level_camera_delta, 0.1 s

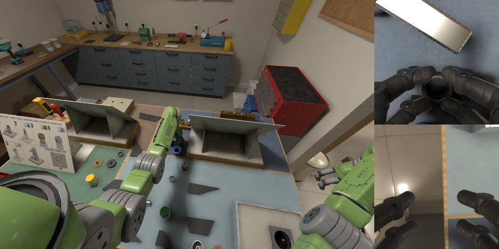R 585 589 209, 0 100 0, -98 0 19, 44, tips 18 -30 146, 18 30 147, -18 30 147, -18 -30 147. L -76 746 529, 0 100 0, 94 0 35, 8, tips 19 12 145, 18 -12 145, -18 -11 144, -18 12 145. Base. Head 11 47. Camera 760, 0 73 68, 100 0 0

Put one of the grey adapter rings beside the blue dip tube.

R500500500500500500501i500500500m500500500r500500500 L500500500500500500492t499500499i500503498m500502499r500496498 B500500500
